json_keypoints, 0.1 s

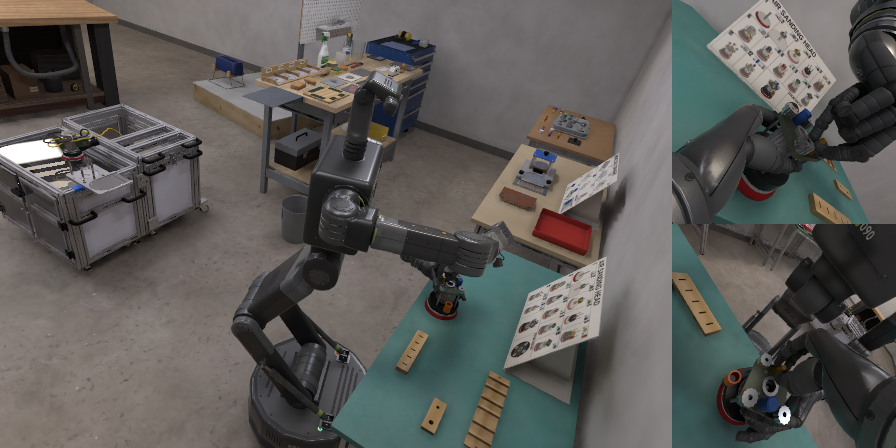R 360 12 952, -6 2 -100, -99 -15 6, 5, tips 15 37 124, 24 58 126, 6 56 125, -10 41 62, -22 40 56. L 380 18 896, 16 -98 -8, -99 -16 0, 58, tips 18 -15 128, 26 -90 128, 3 -87 131, -13 -118 118, -31 -109 99. Base. Camera 105 -1127 1840, -9 82 -56, 97 21 14
{"right": {"points": [367.3, 8.9, 1071.3, 372.0, 13.5, 950.8, 347.7, 9.7, 952.2], "thumb": [14.7, 37.4, 124.2], "index": [24.4, 58.1, 125.7], "middle": [6.0, 55.9, 124.8], "ring": [-10.0, 40.7, 62.0], "little": [-22.1, 39.9, 56.4]}, "left": {"points": [360.6, 136.3, 906.2, 341.2, 11.9, 896.3, 418.7, 24.6, 896.4], "thumb": [17.9, -15.0, 127.9], "index": [26.3, -90.4, 128.0], "middle": [2.7, -86.6, 130.6], "ring": [-13.4, -118.3, 117.6], "little": [-30.7, -108.8, 99.4]}, "base": [0.0, 0.0, 0.000]}

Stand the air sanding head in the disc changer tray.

{"right": {"points": [368.0, 8.6, 1069.3, 370.7, 12.6, 949.0, 351.0, 9.6, 950.1], "thumb": [15.5, 44.0, 122.2], "index": [23.4, 53.9, 124.6], "middle": [6.0, 53.8, 124.1], "ring": [-10.0, 41.7, 59.0], "little": [-21.3, 40.1, 53.7]}, "left": {"points": [360.5, 136.4, 906.9, 348.7, 13.4, 896.3, 411.2, 23.6, 896.5], "thumb": [19.6, -49.2, 122.6], "index": [25.5, -75.7, 129.1], "middle": [3.3, -70.8, 128.4], "ring": [-13.5, -118.5, 117.5], "little": [-31.1, -110.0, 98.4]}, "base": [0.1, 0.1, 0.000]}
